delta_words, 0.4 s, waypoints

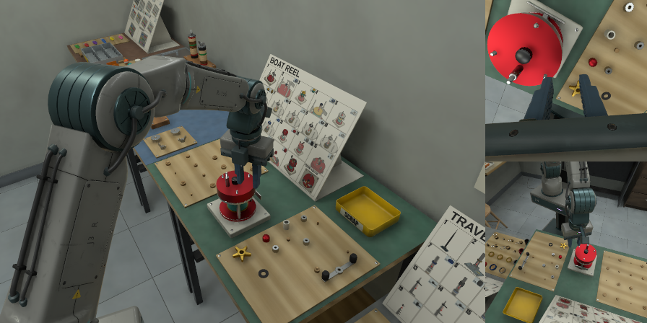R -17 575 677, 0 100 -1, 90 0 -44, 31. Camera 731, -3 61 79, 100 5 0

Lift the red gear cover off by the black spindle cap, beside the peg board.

R left 30 up 25 away 45 cw 29
